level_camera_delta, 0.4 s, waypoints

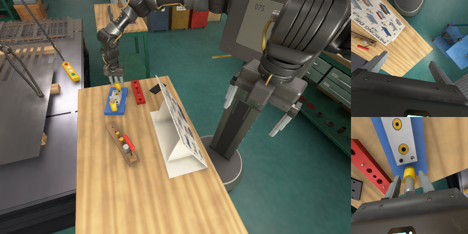R -320 710 873, 0 100 0, -100 0 -7, 48. L 196 299 272, 0 100 0, 74 0 -67, 110. Base. Camera 1635, 5 76 65, 100 -6 0

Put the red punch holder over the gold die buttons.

R500456500500499500500 L500500500 B500500500
